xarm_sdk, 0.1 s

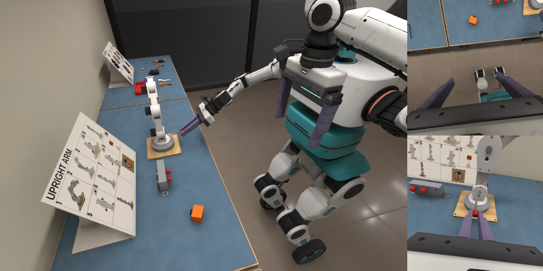R 580 -268 71, 82 -3 -58, -4 -100 0, 16. L 342 171 342, 0 0 -100, 0 -100 0, 128. Base. Camera 690 511 654, -21 -76 -62, -96 29 -3
right.set_servo_cartesian([580.5, -268.3, 70.5, -179.9, -54.9, -2.4])
right.set_gripper_position(107)
left.set_servo_cartesian([341.5, 170.9, 342.0, 180.0, 0.0, 0.0])
left.set_gripper_position(850)
base.move(0.0, 0.0, 0.0)

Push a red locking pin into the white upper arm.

right.set_servo_cartesian([590.9, -275.3, 72.2, -180.0, -55.0, -2.4])
right.set_gripper_position(2)
left.set_servo_cartesian([341.8, 171.2, 341.5, 180.0, 0.0, 0.0])
base.move(0.1, 0.0, 0.0)
